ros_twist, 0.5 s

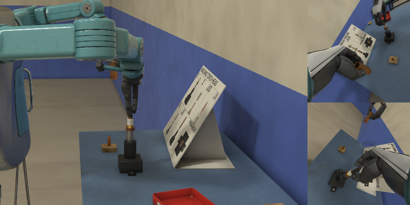R 451 -2 189, 0 -1 -100, 26 97 -1, 24, tips 15 27 124, 24 66 125, 7 66 125. L 425 335 278, 0 0 -100, -79 61 0, 18, tips 15 -30 124, 24 -63 125, 7 -63 124. Base. Camera 303 -1497 545, 14 97 -22, 99 -14 2

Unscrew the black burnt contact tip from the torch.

right_twist: {linear: {x: 0.001, y: 0.002, z: -0.001}, angular: {x: 0.00, y: 0.01, z: -1.59}}
right_gripper: {position: 0.025}
right_thumb: {thumb_x: 0.000, thumb_y: 0.000, thumb_z: 0.000}
right_index: {index_x: 0.000, index_y: 0.000, index_z: 0.000}
right_middle: {middle_x: 0.000, middle_y: 0.000, middle_z: 0.000}
left_twist: {linear: {x: 0.000, y: 0.000, z: 0.000}, angular: {x: 0.00, y: 0.00, z: 0.00}}
left_gripper: {position: 0.003}
left_thumb: {thumb_x: 0.000, thumb_y: 0.000, thumb_z: 0.000}
left_index: {index_x: 0.000, index_y: 0.000, index_z: 0.000}
left_middle: {middle_x: 0.000, middle_y: 0.000, middle_z: 0.000}
cmd_vel: {linear: {x: 0.000, y: 0.000}, angular: {z: 0.000}}
